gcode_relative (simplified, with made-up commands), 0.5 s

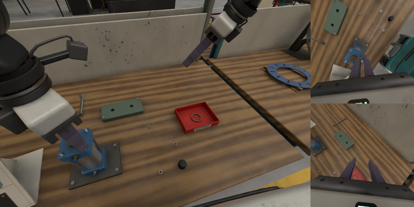R 539 -226 259, 35 35 -87, 70 -71 0, 50. L 312 131 209, 0 0 -100, -74 -67 0, 12. Base. Camera 147 -16 493, 66 -14 -74, -20 -98 0

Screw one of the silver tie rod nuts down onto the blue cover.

T2 G91 G1 X0.1 Y0.9 Z-7.3 A0.0 B0.0 C0.0 S0.3
